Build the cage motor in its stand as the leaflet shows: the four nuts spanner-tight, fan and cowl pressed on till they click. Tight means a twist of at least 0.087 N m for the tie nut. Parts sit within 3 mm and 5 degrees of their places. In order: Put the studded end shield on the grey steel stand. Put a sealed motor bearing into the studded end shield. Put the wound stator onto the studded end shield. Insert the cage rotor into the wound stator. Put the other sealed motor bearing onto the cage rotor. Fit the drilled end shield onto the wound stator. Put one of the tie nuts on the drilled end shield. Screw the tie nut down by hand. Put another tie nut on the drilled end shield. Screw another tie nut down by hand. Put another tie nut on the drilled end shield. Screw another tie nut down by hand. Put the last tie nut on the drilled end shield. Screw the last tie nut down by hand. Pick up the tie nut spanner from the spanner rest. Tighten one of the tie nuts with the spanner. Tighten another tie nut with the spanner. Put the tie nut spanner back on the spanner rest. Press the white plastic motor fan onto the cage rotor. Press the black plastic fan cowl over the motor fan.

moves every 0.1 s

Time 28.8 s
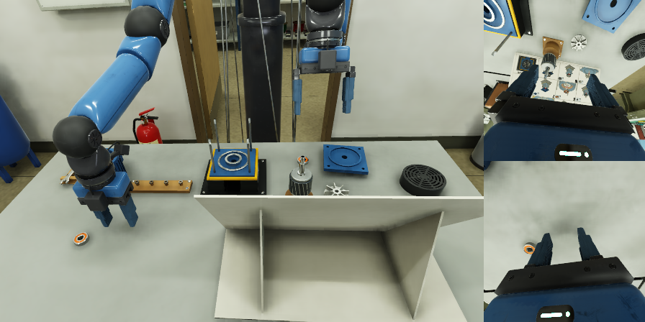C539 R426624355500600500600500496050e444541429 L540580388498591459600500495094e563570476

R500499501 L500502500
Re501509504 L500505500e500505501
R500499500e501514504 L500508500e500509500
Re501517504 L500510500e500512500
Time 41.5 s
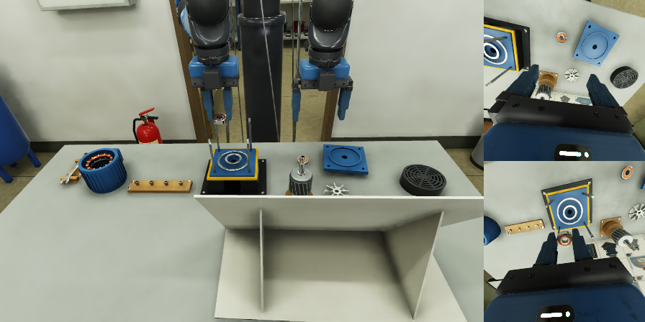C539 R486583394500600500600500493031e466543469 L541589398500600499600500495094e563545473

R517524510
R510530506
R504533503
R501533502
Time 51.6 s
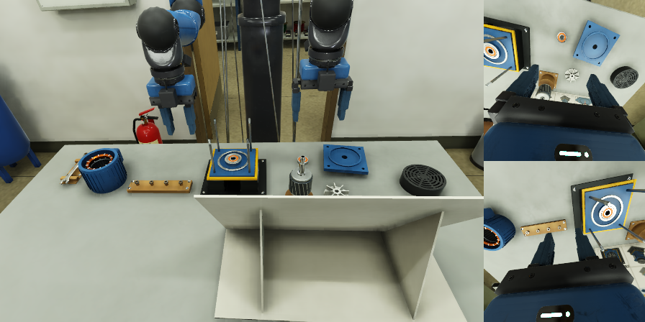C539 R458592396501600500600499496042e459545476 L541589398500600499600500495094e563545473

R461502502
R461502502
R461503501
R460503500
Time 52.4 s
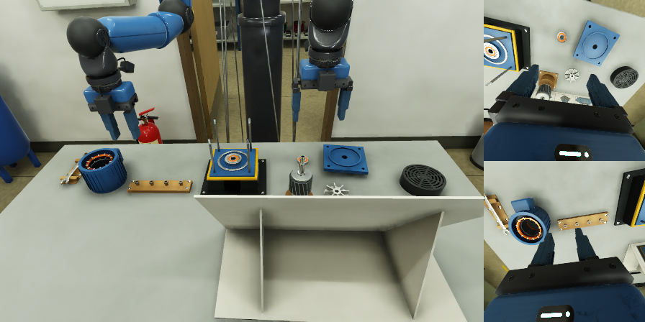C539 R422594397501600500600499496045e451544472 L541589398500600499600500495094e563545473

R462503503
R463504502
R462506501
R462507500
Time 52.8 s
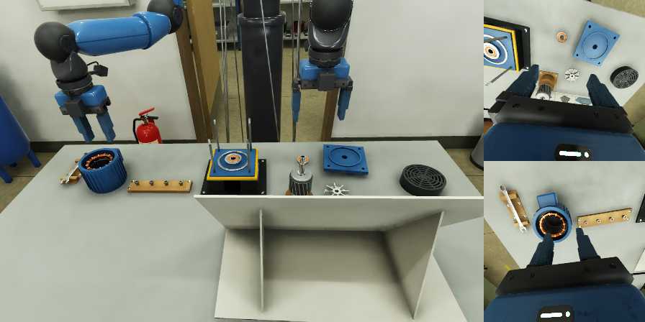C539 R405596398501600500600499496045e445542467 L541589398500600499600500495094e563545473

R465510499
R469512498
R479514499
R489515501
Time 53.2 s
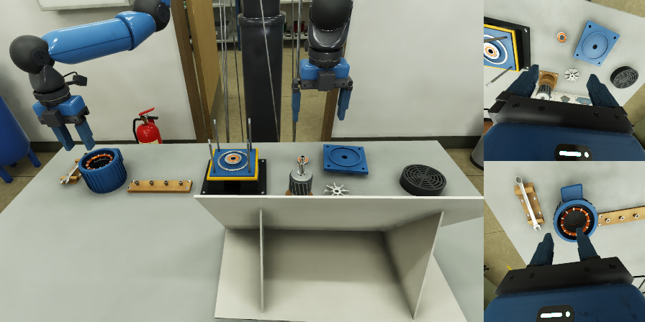C539 R393601397501600500600499496045e438538463 L541589398500600499600500495094e563545473

R497512501
R500507501
R501503501
hold
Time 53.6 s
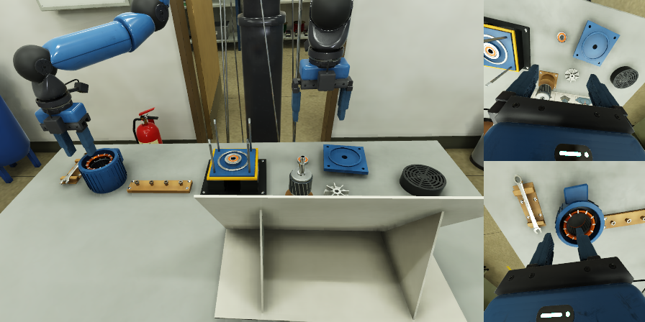C539 R391606398501600500600499496045e437538463 L541589398500600499600500495094e563545473

R500500500
hold
R500500500
R499501500
R499502501
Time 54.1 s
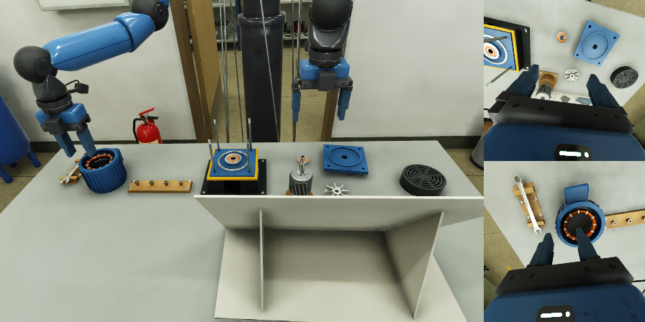C539 R391606398501600500600499496045e437538462 L541589398500600499600500495094e563545473

R499504501
R499507501500501500500
R499509501
R499511501500501500500
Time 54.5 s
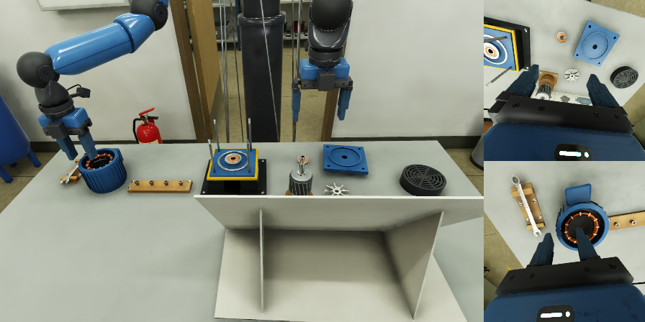C539 R391610398501600500600499495045e437538462 L541589398500600499600500495094e563545473

R499512501500501500500
R499513501500501500500
R500514501
R500514500
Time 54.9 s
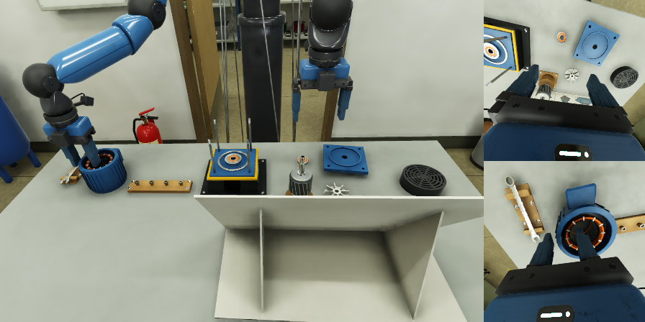C539 R390616398501600500600499494045e436537461 L541589398500600499600500495094e563545473

R499513500
R499513500
R500513500
R501512500
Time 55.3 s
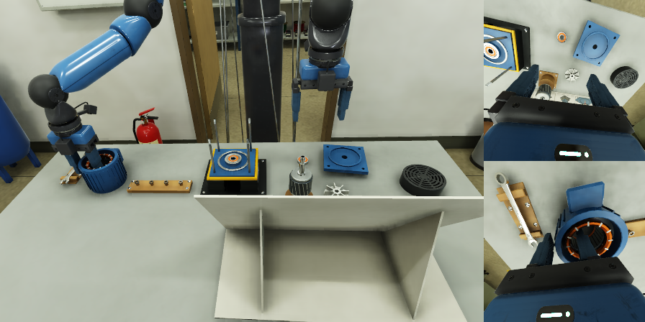C539 R390622398501600500600499494045e434536459 L541589398500600499600500495094e563545473

R500510500
R500507500
R500505500
R500503500
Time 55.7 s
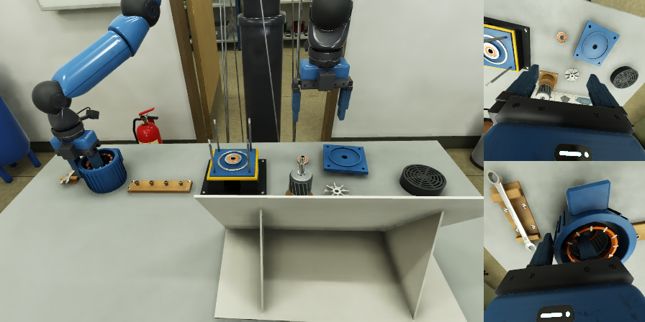C539 R390625398501600500600499494045e433535458 L541589398500600499600500495094e563545473

R500501501
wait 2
R500500500
hold
R500500500500500500460
R500499500500500500460
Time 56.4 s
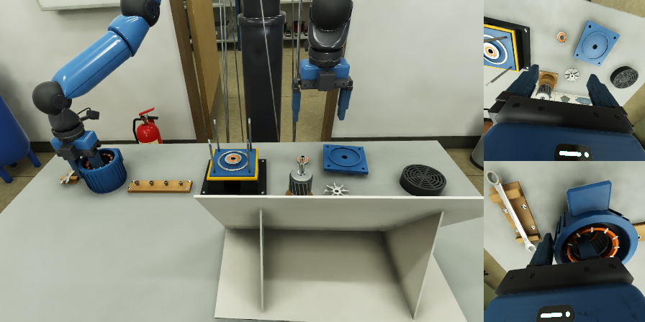C539 R390626398501600500600499494045e433535457 L541589398500600499600500495094e563545473

R500499500500500500460
R500500500500500500461
hold
hold
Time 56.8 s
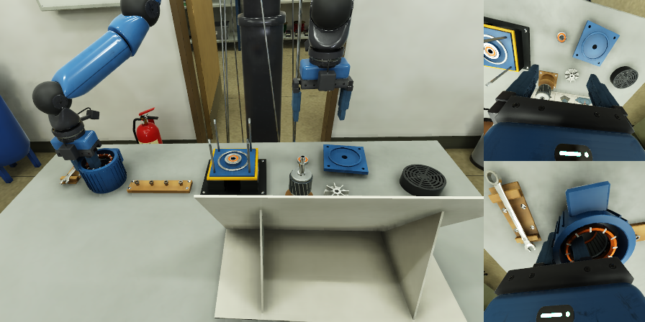C539 R390626398501600500600499494030e433535457 L541589398500600499600500495094e563545473

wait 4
R499499500
R499498500
R499496500
R499493500
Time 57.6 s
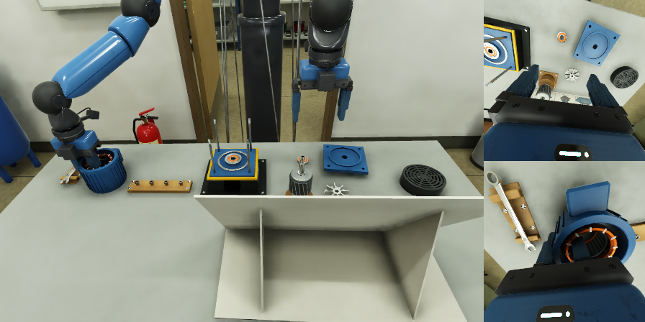C539 R390626398501600500600499494030e433535458 L541589397500600499600500495094e563545473

R499488500
R499483499
R500479499
R501478500
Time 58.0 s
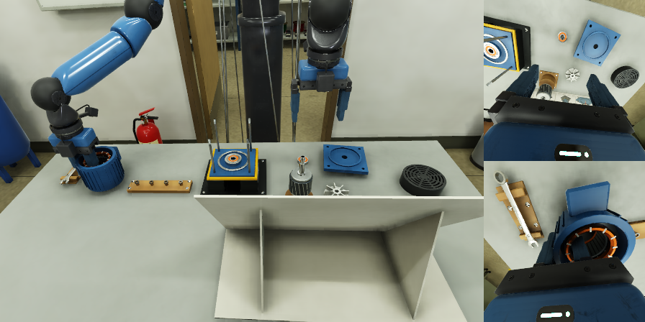C539 R389622398499600500600501494030e435537460 L540589397500600499600500495094e562545473

R502474501
R502476501
R501481500
R501487501
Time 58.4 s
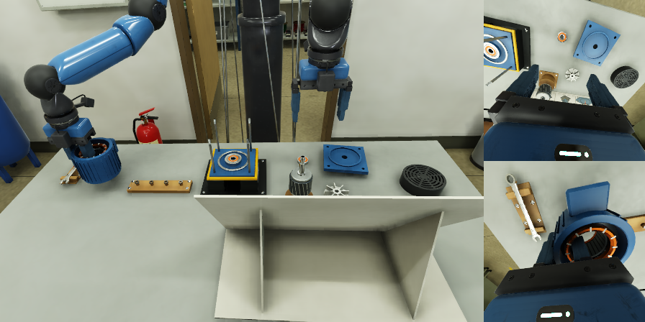C539 R390616398499600500600501494030e436538462 L541589397500600499600500495094e563545473

R501489500
R502490501
R502490501
R502491501500500497500
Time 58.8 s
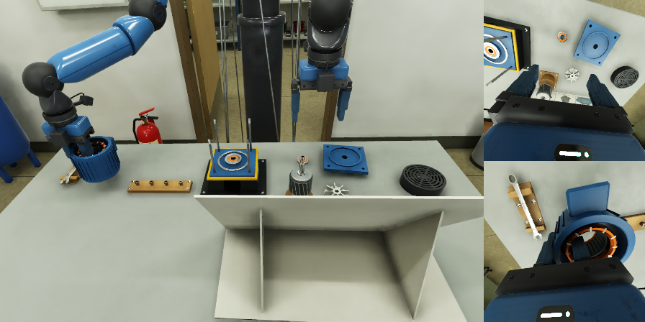C539 R389615398499600500600501494030e437538462 L540589397500600499600500495094e563545473

hold
R502492501501500496500
hold
R501492501
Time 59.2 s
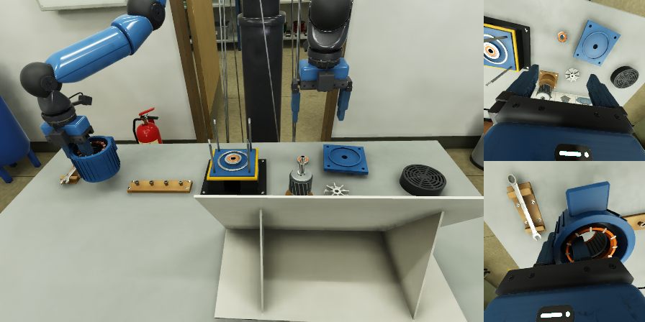C539 R390615398501600500600500494030e436537461 L541589397500600499600500495094e563545473

hold
hold
R503491502
R504490502
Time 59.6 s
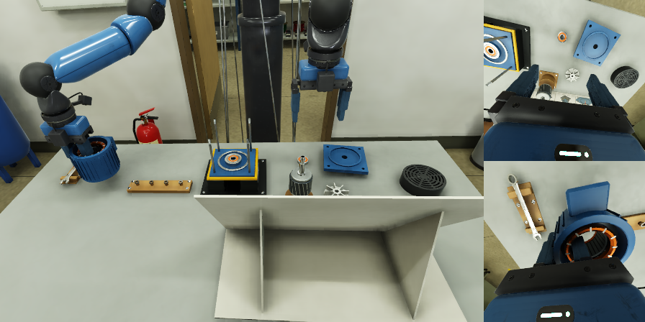C539 R389614398500600500600500494030e436537461 L540589397500600499600500495094e563545473

R503491502
hold
hold
hold
R503490501
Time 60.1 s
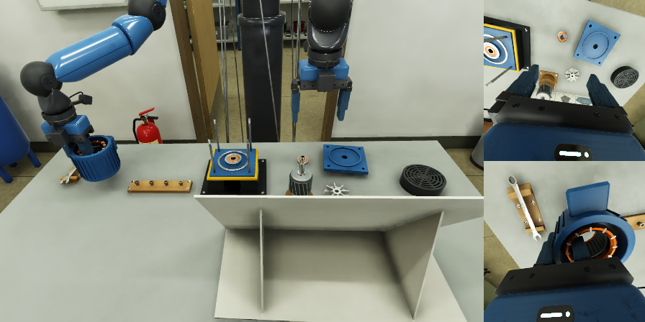C539 R390614398500600500600500494030e436538462 L540589397500600499600500495094e563545473

R504488501500500497500
R506485501
R507481501
R508477500
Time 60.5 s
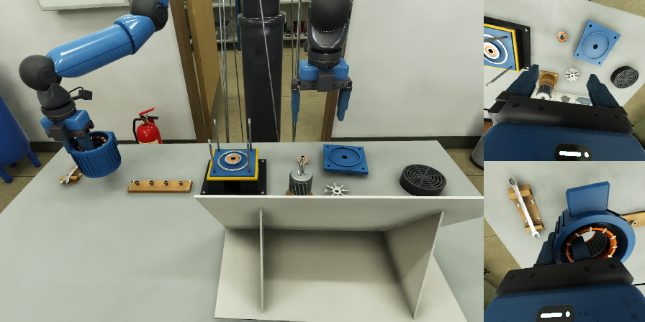C539 R392610398501600500600499494030e437538463 L540589397500600499600500495094e563545473

R509475500
R510474500
R511474500501499497500
R511473500
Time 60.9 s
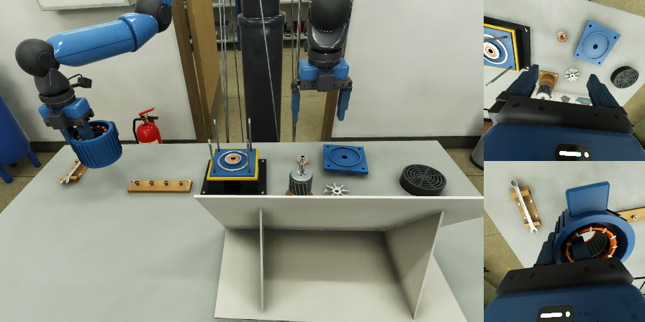C539 R395602398502600501600498495030e439539464 L541589397500600499600500495094e563545473

R510472501
R511473501
R512474501
R514476502
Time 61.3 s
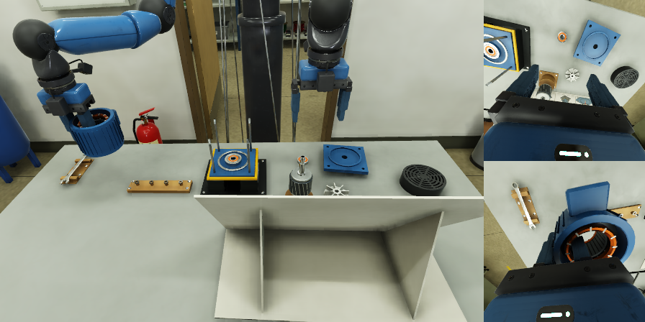C539 R399594398502600501600498495030e441540465 L541589397500600499600500495094e563545473

R516479502
R520483501
R523485501
R524486502
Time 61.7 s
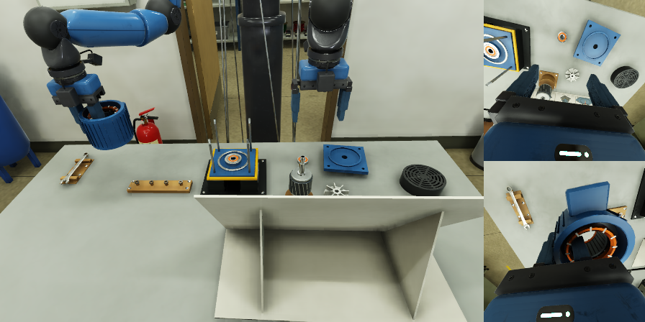C539 R408589398502600501600498495030e445542467 L541589397500600499600500495094e563545473

R523486502
R522486502 L501499502
R522486502
R523486501
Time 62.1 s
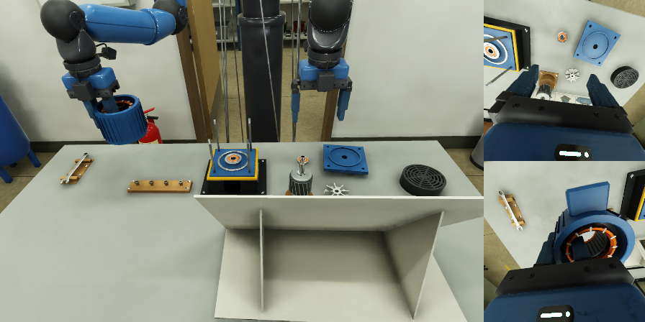C539 R417586398502600501600499495030e448543470 L541589397500600499600500495094e563545473

R523487500
R523487501
R523487501
R522486501
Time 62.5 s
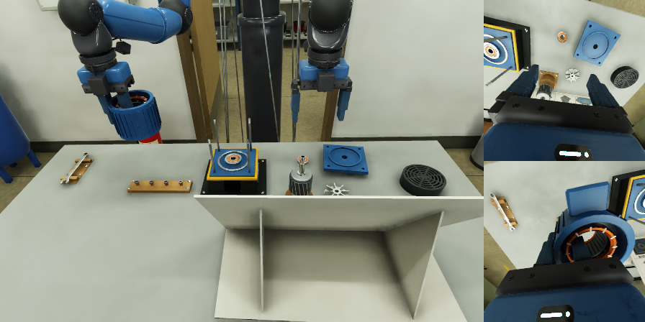C539 R426584398502600501600499495030e451544471 L541589397500600499600500495094e563545473

R522486501
R523486501
R523486501
R524486501
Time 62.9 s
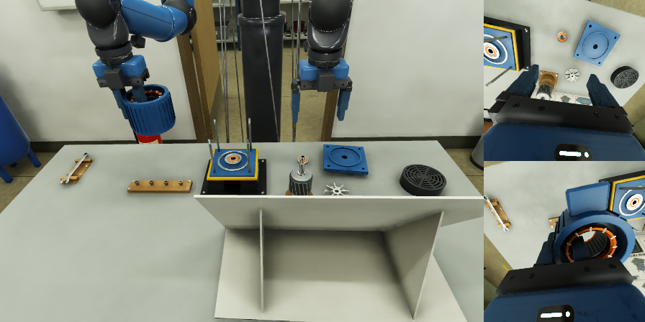C539 R436580398502600501600499495030e454544472 L541589397500600499600500495094e563545473

R524487500
R523490500
R523492502
R523492502
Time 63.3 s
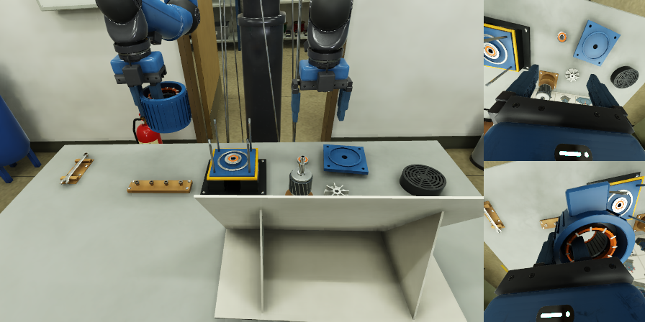C539 R446579397501600501600499495030e456544473 L541589397500600499600500495094e563545473

R523492500
R523493500
R522494501
R522493501
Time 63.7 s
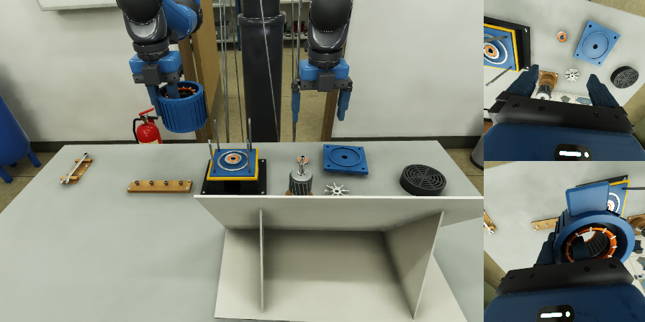C539 R456579397501600501600499494030e458544473 L541589397500600499600500495094e563545473

R522492501
R523491501
R523492502
R522493501
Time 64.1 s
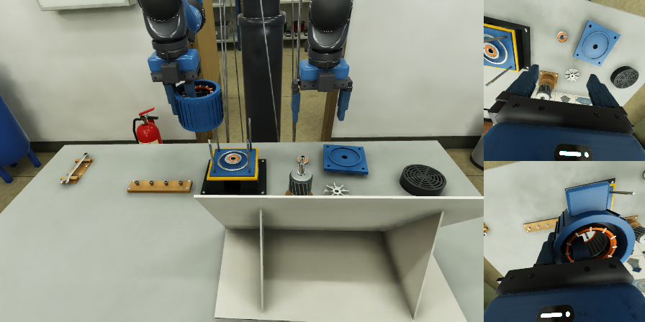C539 R465579397501600501600499495030e460544473 L541589397500600499600500495094e563545473

R522493500
R522493500
R523493500
R522493500
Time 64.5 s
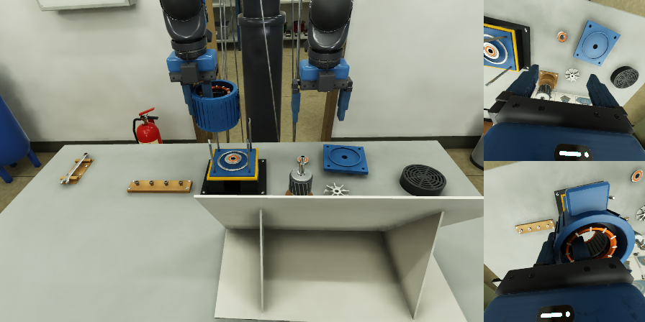C539 R475579396501600501600499495030e462544472 L541589397500600499600500495094e563545473

R520495500
R514501501
R508507502
R503512502
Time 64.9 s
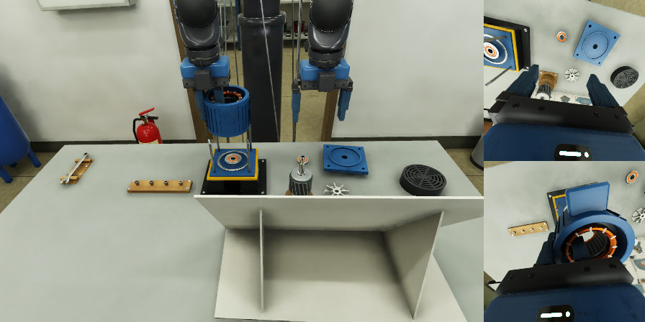C539 R480584396501600501600499495030e464544472 L541589397500600499600500495094e563545473

R502514502
R502514502
R502514502500499498500
R501514501500500499500
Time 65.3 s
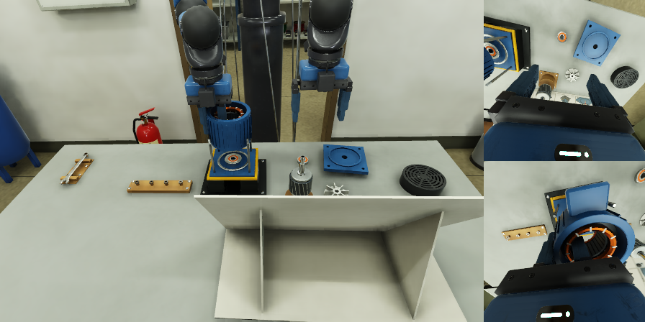C539 R480594396500600501600500495030e464544474 L541589397500600499600500495094e563545473

R501514502501500499500
R502514501
R502512500
R501509501
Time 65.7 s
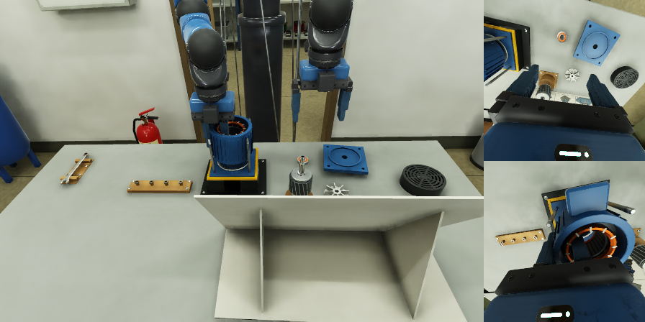C539 R480603396499600501600501495030e464544474 L541589397500600499600500495094e563545473

R501505503
R502501503
R502497502
hold
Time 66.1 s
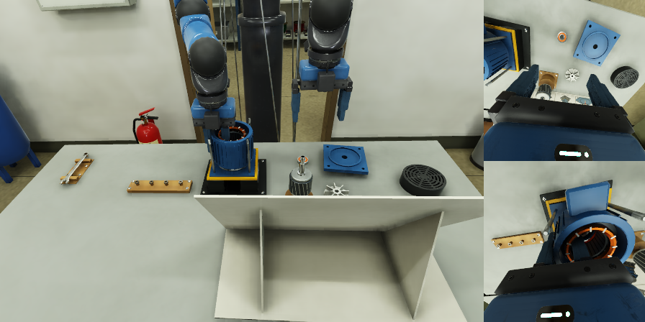C539 R481607396499600501600501495030e464544474 L541589397500600499600500495094e563545473

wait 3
R501493501
hold
R500493501
hold
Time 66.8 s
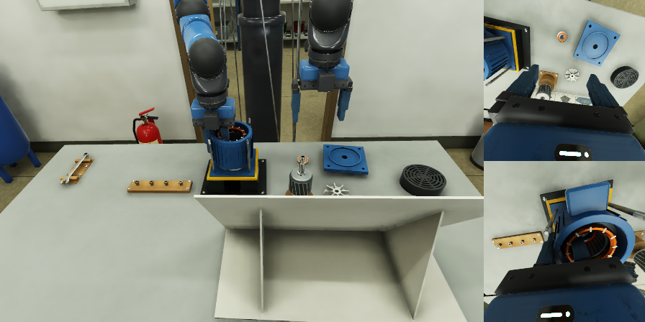C539 R480607396499600501600501495030e464544474 L541589397500600499600500495094e563545473

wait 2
R502493501
R503493501
hold
R502493501
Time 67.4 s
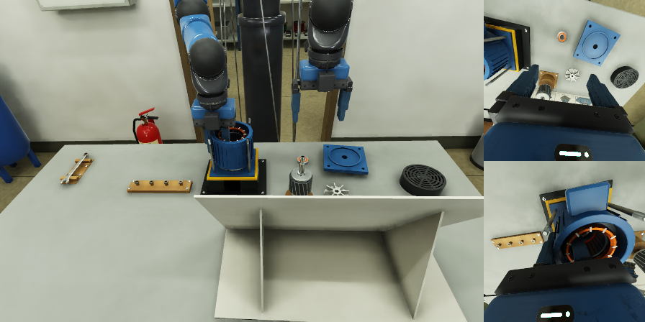C539 R481607396499600501600501495030e464544474 L541589397500600499600500495094e563545473

R501494501
R502495501
hold
R502494500
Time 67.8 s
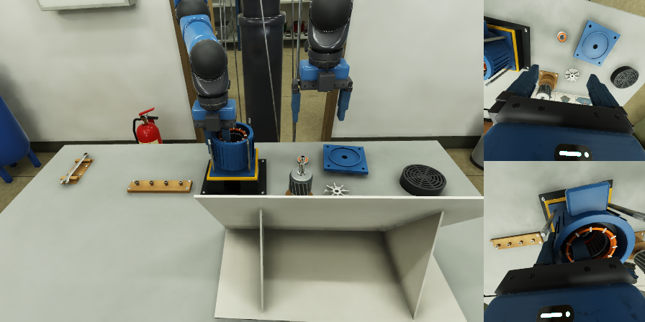C539 R481608396499600501600501495030e464544474 L541589397500600499600500495094e563545473

R502495500
hold
R502494502
R502493501
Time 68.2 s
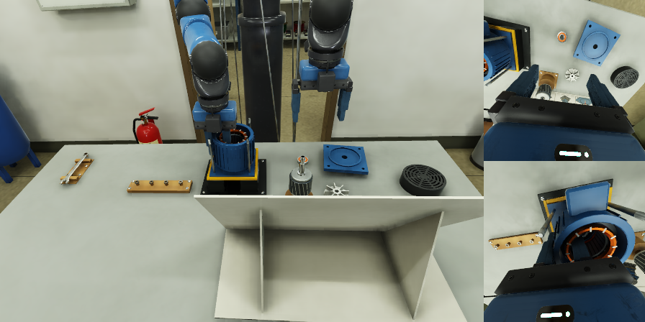C539 R481608396499600501600501495030e464544473 L541589397500600499600500495094e563545473

hold
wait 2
R500493501
hold
R500493502
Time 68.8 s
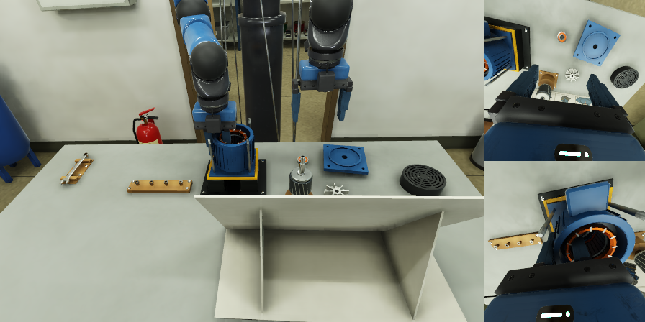C539 R481609396499600501600501495030e464544473 L541589397500600499600500495094e563545473

hold
R500494502500500498500
R500494501
R500494501
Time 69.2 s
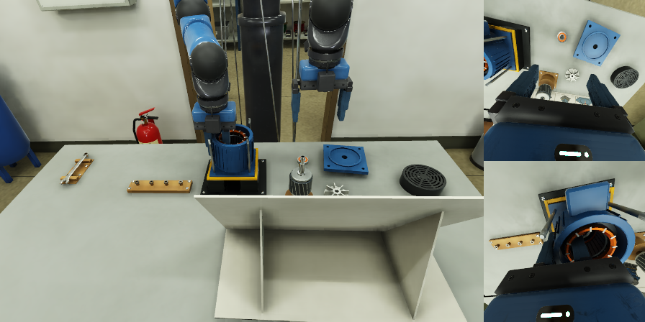C539 R481609396499600501600501495030e464544473 L541589397500600499600500495094e563545473

R500493501500500497500
R499492501
R499492502
R499493502
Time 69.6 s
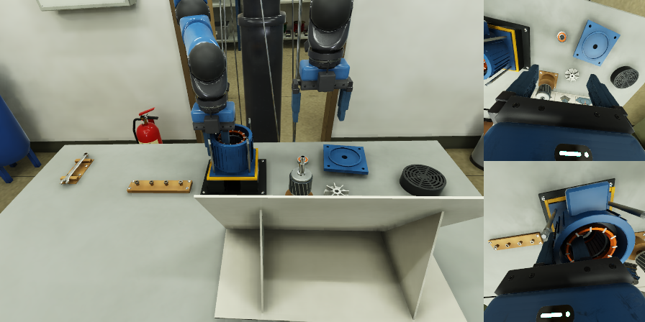C539 R480609396500600501600500495030e464544474 L541589397500600499600500495094e563545473

R499494501500500497500
R499495501
R499495501500500497500
R499495502
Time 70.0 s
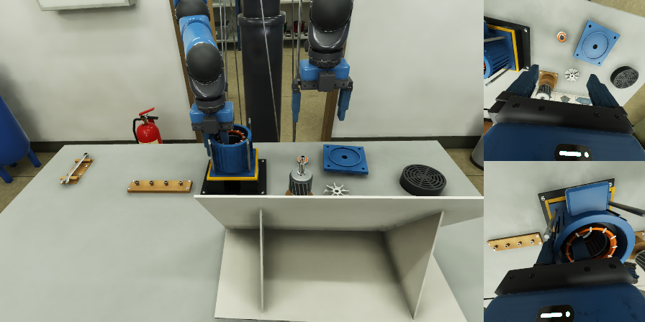C539 R480609396502600501600498495030e463544474 L541589397500600499600500495094e563545473

R499496502500500498500
R500496502
R500497502
R500497502
